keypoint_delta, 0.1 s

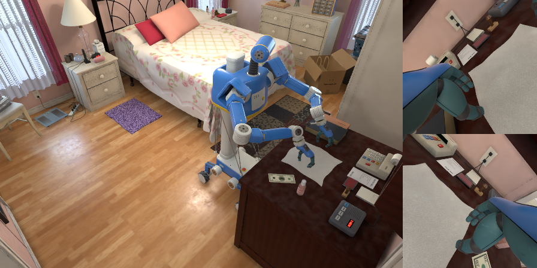R 611 1224 1129, -1 100 0, 69 1 -72, 47, tips 16 16 124, 21 77 126, 4 80 125. L 777 1219 1293, 0 100 1, -69 -1 72, 48, tips 15 -15 124, 21 -78 125, 4 -79 125. Base. Camera 2121, -1 66 76, 100 2 0

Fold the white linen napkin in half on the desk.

R507522493505501496499500503t500499500i500501500m500498500 L506527488499500498499499498t500501500i500500500m500500500 B500500500
